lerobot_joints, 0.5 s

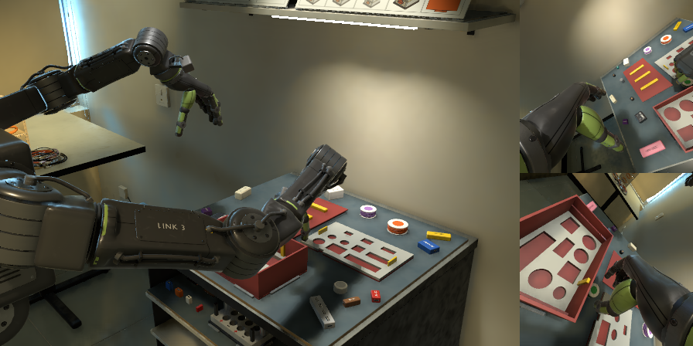R joints 68 23 -50 50 87 -79 -76, 627 -159 71, 16 0 -99, 3 100 0, 33, tips 15 13 125, 15 78 125, 6 43 74, -10 40 66, -21 39 59. L joints 94 26 -69 91 61 -95 58, 567 88 280, 0 0 -100, -100 0 0, 96, tips 15 12 123, 21 -106 124, 4 -106 125, -13 -107 122, -28 -104 102. Torso joints 380. Base. Camera -137 -847 640, 64 66 -38, 71 -70 -2
{"right_j1.pos": 67.6, "right_j2.pos": 23.4, "right_j3.pos": -49.6, "right_j4.pos": 50.1, "right_j5.pos": 87.2, "right_j6.pos": -78.9, "right_j7.pos": -75.7, "right_grip.pos": 35, "right_thumb_x.pos": 15.1, "right_thumb_y.pos": 12.8, "right_thumb_z.pos": 124.6, "right_index_x.pos": 15.4, "right_index_y.pos": 78.5, "right_index_z.pos": 125.4, "right_middle_x.pos": 6.0, "right_middle_y.pos": 43.4, "right_middle_z.pos": 73.5, "right_ring_x.pos": -9.6, "right_ring_y.pos": 39.8, "right_ring_z.pos": 65.9, "right_little_x.pos": -21.3, "right_little_y.pos": 38.7, "right_little_z.pos": 59.4, "left_j1.pos": 93.9, "left_j2.pos": 26.2, "left_j3.pos": -69.3, "left_j4.pos": 91.0, "left_j5.pos": 60.6, "left_j6.pos": -94.6, "left_j7.pos": 58.2, "left_grip.pos": 100, "left_thumb_x.pos": 15.0, "left_thumb_y.pos": 12.0, "left_thumb_z.pos": 123.1, "left_index_x.pos": 21.1, "left_index_y.pos": -105.6, "left_index_z.pos": 124.2, "left_middle_x.pos": 4.0, "left_middle_y.pos": -106.2, "left_middle_z.pos": 125.3, "left_ring_x.pos": -12.6, "left_ring_y.pos": -106.9, "left_ring_z.pos": 121.5, "left_little_x.pos": -28.2, "left_little_y.pos": -104.3, "left_little_z.pos": 102.2, "t1.pos": 380.0, "forward.pos": 0.0, "left.pos": 0.0, "turn_left.pos": 0.0}

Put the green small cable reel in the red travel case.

{"right_j1.pos": 66.2, "right_j2.pos": 22.3, "right_j3.pos": -49.5, "right_j4.pos": 47.5, "right_j5.pos": 86.7, "right_j6.pos": -77.2, "right_j7.pos": -79.1, "right_grip.pos": 35, "right_thumb_x.pos": 15.1, "right_thumb_y.pos": 14.3, "right_thumb_z.pos": 124.6, "right_index_x.pos": 15.4, "right_index_y.pos": 78.9, "right_index_z.pos": 125.3, "right_middle_x.pos": 5.9, "right_middle_y.pos": 43.5, "right_middle_z.pos": 74.6, "right_ring_x.pos": -9.7, "right_ring_y.pos": 39.7, "right_ring_z.pos": 66.2, "right_little_x.pos": -21.2, "right_little_y.pos": 39.2, "right_little_z.pos": 60.2, "left_j1.pos": 93.9, "left_j2.pos": 26.2, "left_j3.pos": -69.3, "left_j4.pos": 91.0, "left_j5.pos": 60.6, "left_j6.pos": -94.6, "left_j7.pos": 58.1, "left_grip.pos": 100, "left_thumb_x.pos": 15.0, "left_thumb_y.pos": 12.0, "left_thumb_z.pos": 123.1, "left_index_x.pos": 21.1, "left_index_y.pos": -105.6, "left_index_z.pos": 124.2, "left_middle_x.pos": 4.0, "left_middle_y.pos": -106.2, "left_middle_z.pos": 125.3, "left_ring_x.pos": -12.6, "left_ring_y.pos": -106.9, "left_ring_z.pos": 121.5, "left_little_x.pos": -28.2, "left_little_y.pos": -104.3, "left_little_z.pos": 102.2, "t1.pos": 380.0, "forward.pos": 0.0, "left.pos": 0.0, "turn_left.pos": 0.0}
